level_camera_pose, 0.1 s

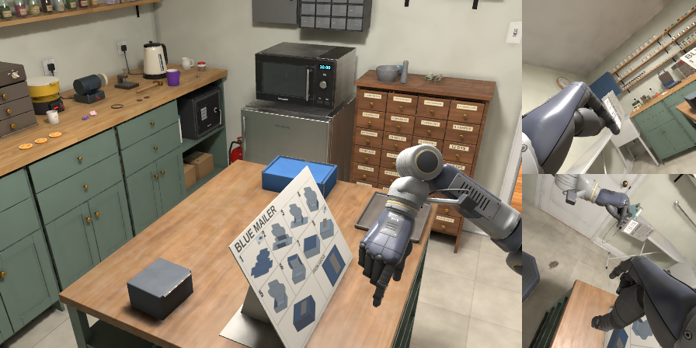R 224 564 653, -3 100 -3, -61 -4 -79, 51, tips 15 1 125, 15 92 125, 6 44 74, -10 41 66, -22 39 60. L 54 579 410, -78 50 39, 44 87 -23, 0, tips 12 -61 114, 22 -24 111, 6 -48 64, -10 -43 56, -22 -42 51. Base. Camera 1685, -1 45 89, 100 2 0
R556641413497600497439496421051t500500500i500500500m500500500r500500500l500500500 L513645353422550539544587477000t500500500i500500500m500500500r500500500l500500500 B500500500

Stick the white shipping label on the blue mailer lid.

Rt500501500 L513645352423550539544587478000t507485490i502507494m501503499r499500500l501501501 B498495505
